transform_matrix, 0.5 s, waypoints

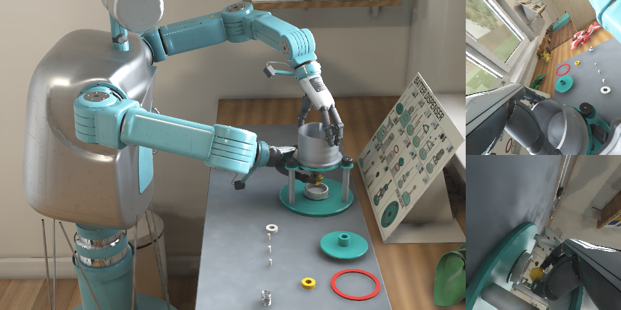R 584 -62 73, 83 -41 -38, 45 89 2, 15, tips 15 27 124, 15 68 125, 6 45 63. L 588 -67 195, 0 0 -100, -58 82 0, 96, tips 16 17 120, 22 -105 124, 4 -104 125. Base. Camera 449 -1522 865, -4 89 -45, 100 3 -3
right matrix: -0.327 0.451 0.830 0.584 0.188 0.892 -0.411 -0.062 -0.926 0.022 -0.376 0.073; gripper: 0.015; thumb: 0.015 0.027 0.124; index: 0.015 0.068 0.125; middle: 0.006 0.045 0.063
left matrix: -0.817 -0.576 -0.001 0.588 -0.576 0.817 0.004 -0.067 -0.001 0.004 -1.000 0.195; gripper: 0.096; thumb: 0.016 0.017 0.120; index: 0.022 -0.105 0.124; middle: 0.004 -0.104 0.125
base: 0.000 0.000 0.000

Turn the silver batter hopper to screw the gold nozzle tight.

right matrix: -0.327 0.452 0.830 0.584 0.190 0.892 -0.411 -0.062 -0.926 0.023 -0.378 0.073; gripper: 0.000; thumb: 0.017 0.036 0.122; index: 0.016 0.059 0.123
left matrix: 0.045 -0.999 0.000 0.590 -0.999 -0.045 -0.002 -0.066 0.002 0.000 -1.000 0.194; thumb: 0.015 0.015 0.121; index: 0.021 -0.105 0.123; middle: 0.004 -0.109 0.124
